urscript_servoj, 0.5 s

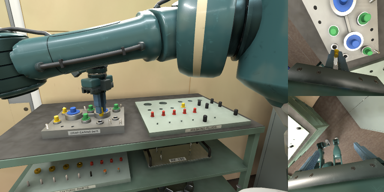R joints 107 53 -82 124 -70 101 -106, 340 -187 249, 0 0 -100, 0 -100 0, 110. L joints 107 130 -104 120 -100 95 -105, 168 543 85, 0 -1 -100, 99 -11 0, 13. Torso joints 416. Base. Camera -270 210 292, 90 33 -29, 34 -94 -1
servoj([1.8597, 0.9228, -1.4361, 2.1729, -1.2133, 1.7656, -1.8429]) # right
rq_move(0) # right
servoj([1.8676, 2.2691, -1.8174, 2.0977, -1.7366, 1.6505, -1.8384]) # left
rq_move(225) # left
set_torso([0.416])
set_base([0.000, 0.000, 0.0000])

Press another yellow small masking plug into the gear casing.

servoj([1.8556, 2.2853, -1.8510, 2.0836, -1.7606, 1.6084, -1.8625]) # left
rq_move(255) # left
set_base([0.000, 0.000, -0.0001])
